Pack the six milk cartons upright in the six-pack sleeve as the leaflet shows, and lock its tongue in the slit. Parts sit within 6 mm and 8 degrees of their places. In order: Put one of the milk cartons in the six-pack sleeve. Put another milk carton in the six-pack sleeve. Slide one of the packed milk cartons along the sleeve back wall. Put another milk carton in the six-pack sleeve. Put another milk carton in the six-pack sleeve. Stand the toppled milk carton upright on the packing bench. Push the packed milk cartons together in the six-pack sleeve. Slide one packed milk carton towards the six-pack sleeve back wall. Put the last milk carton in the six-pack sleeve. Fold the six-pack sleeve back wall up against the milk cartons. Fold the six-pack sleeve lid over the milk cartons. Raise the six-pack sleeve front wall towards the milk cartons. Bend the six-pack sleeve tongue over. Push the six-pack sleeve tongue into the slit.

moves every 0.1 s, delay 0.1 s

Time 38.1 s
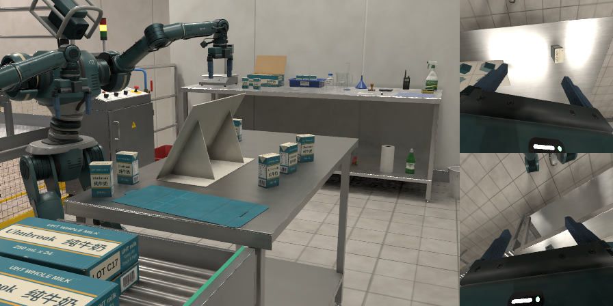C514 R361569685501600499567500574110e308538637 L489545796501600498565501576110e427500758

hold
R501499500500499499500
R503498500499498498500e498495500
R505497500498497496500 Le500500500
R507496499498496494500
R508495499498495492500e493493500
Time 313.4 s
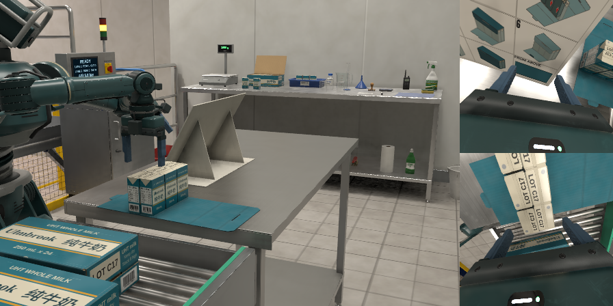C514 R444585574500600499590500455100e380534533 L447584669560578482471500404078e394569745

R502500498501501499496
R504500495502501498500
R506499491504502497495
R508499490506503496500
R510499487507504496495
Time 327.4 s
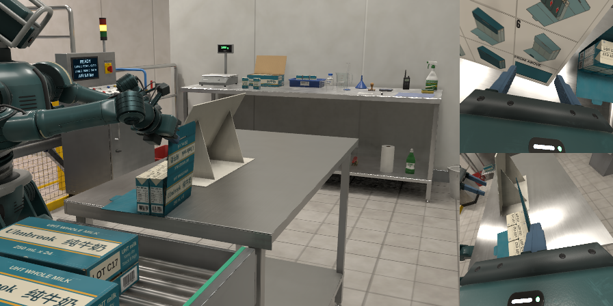C514 R467566565537551578590501457000e372552525 L447584669560578482471500404078e394569745

R498500501500499500500
R496500501500498500500
R494500501500497500500
R493500501500497500500
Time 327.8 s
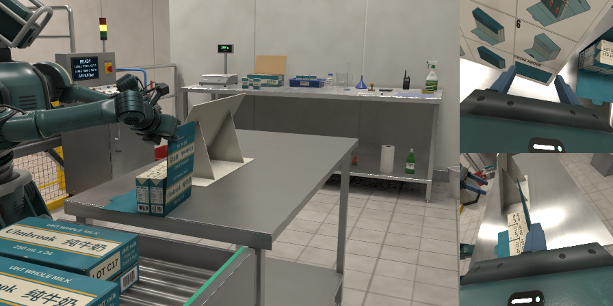C514 R466566566535551578591501459000e372552525 L447584669560578482471500404078e394569745

R491500502500496500500
R489499502500495500500
R486499503500494500500
R483499504499494500500e492497493
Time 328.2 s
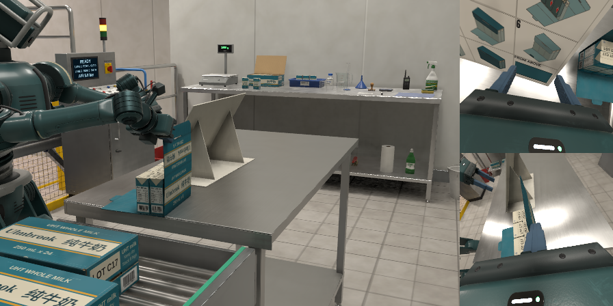C514 R462566566530551580594500465000e371553524 L447584669560578482471500404078e394569745

R480500506499496501500
R480501507500497501500
R479502508
R480504509
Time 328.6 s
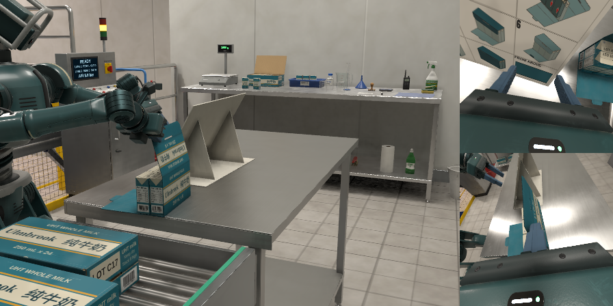C514 R454566569525552582595501470000e366552520 L447584669560578482472500404078e394570745

R481505509500501500500
R482508509500502500500
R483510509500503500500
R484511509500503500500
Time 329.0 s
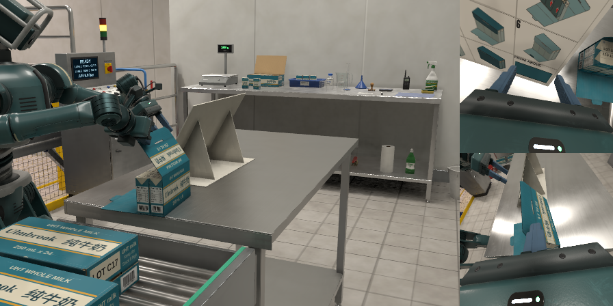C514 R446569572527552581595500468000e358554515 L447584669560578482471500404078e394570745

R485512510500504500500
R486513510501504500500
R487514509501505500500
R489516508500505500500
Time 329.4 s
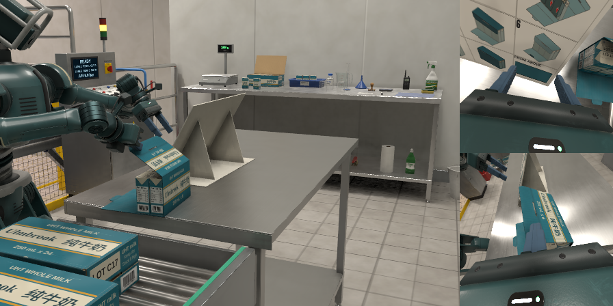C514 R440574576532551579592500462000e351555512 L447584669560578482471500404078e394570745

R490517507500505501500
R491517507500505501500
R493517505500504500500
R495516504500503500500
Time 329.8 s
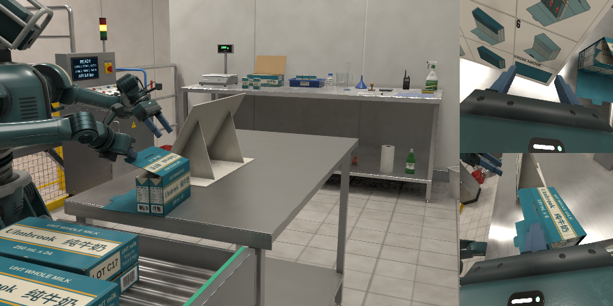C514 R435581579538552577589501455000e345556510 L447584669560578482471500404078e394570745

R497513503500502500500
R497510502500502500500
R498508501500502500500
R498506501
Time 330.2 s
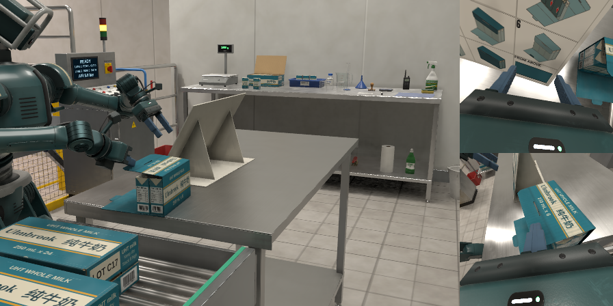C514 R434587580541551575587501452000e342557509 L447584669560578482471500404078e394570745

R499504501
hold
hold
hold
R500501501500501500500
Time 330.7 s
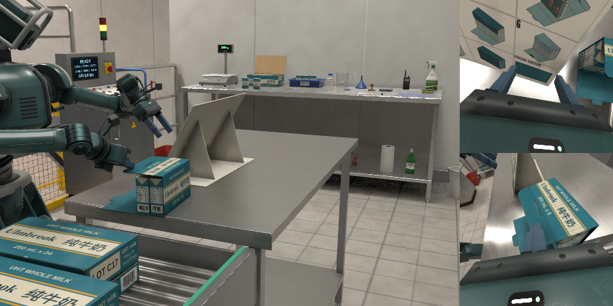C514 R433588580541551575587501451000e342557509 L447584669560578482471500404078e394570745

R499502501
R497504502500502500500
R497505503500503500500
R496507504500503500500
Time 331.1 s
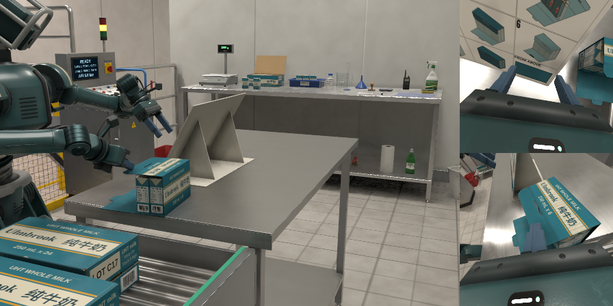C514 R433589581543551574586501449000e341557509 L447584669560578482471500404078e394570745

R497508504499504500500
R498507503500504500500
R500505501500504500500
R501506500500504501500
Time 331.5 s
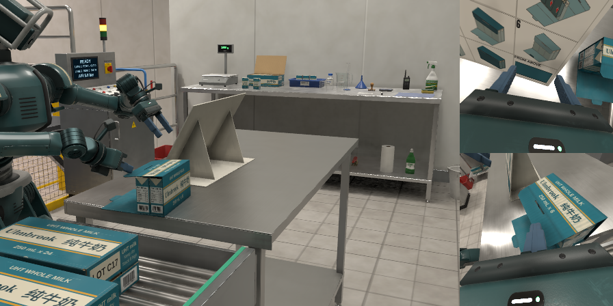C514 R432592582548551571583500444000e339557509 L447584669560578482471500404078e394570745

R502506500500504501500
R503507500500504500500
R504507499500504500500
R505507499500504501500
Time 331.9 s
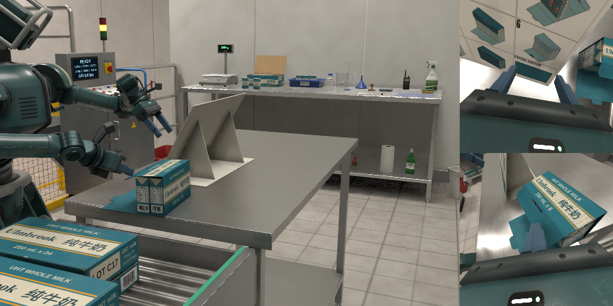C514 R433594582552551568579500439000e339557509 L447584669560578482471500404078e394570745

R505506499500504501500
R506506498500505500500
R507506498499504500500
R508506498499503500500
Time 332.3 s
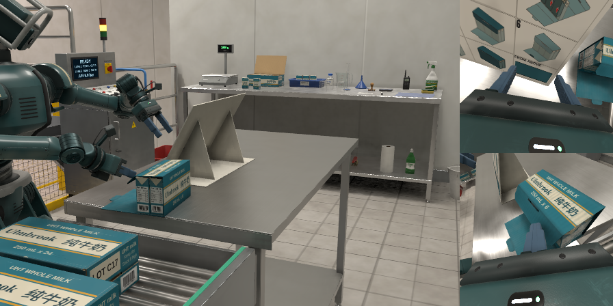C514 R434596582556551565576500434000e339557509 L447584669560578482471500404078e394570745

R509505497500503500500
R508503498
R507502498
hold
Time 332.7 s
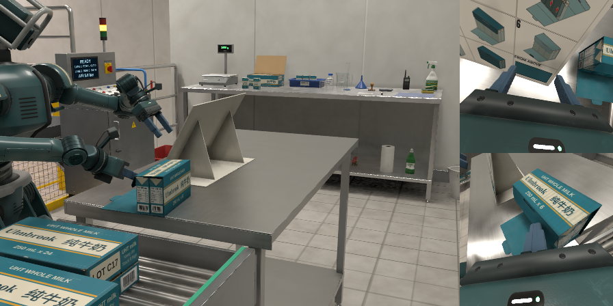C514 R437597581557552564574501433000e340558509 L447584669560578482471500404078e394570745

hold
hold
hold
R503501499
R503502499
